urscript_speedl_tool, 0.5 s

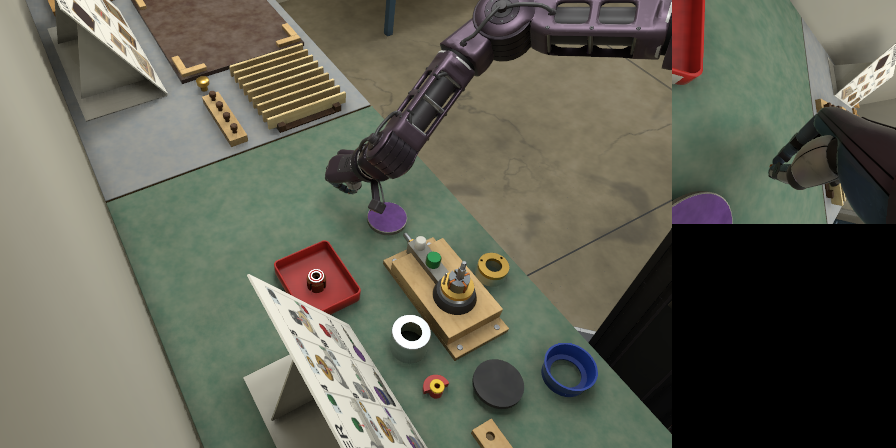R 25 804 734, 18 92 34, -94 6 33, 0, tips 13 33 105, 14 45 106, 5 37 56, -8 34 50, -18 34 45. Base. Camera 861, 0 78 63, 100 0 0

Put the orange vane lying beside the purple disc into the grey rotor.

speedl(in_tool([0.031, -0.095, -0.070, 0.02, 0.59, -0.38]), a=5)
rq_move(255)
set_thumb([0.000, 0.000, 0.000])
set_index([0.000, 0.000, 0.000])
set_middle([0.000, 0.000, 0.000])
set_ring([0.000, 0.000, 0.000])
set_little([0.000, 0.000, 0.000])
set_base([0.000, 0.000, 0.000])
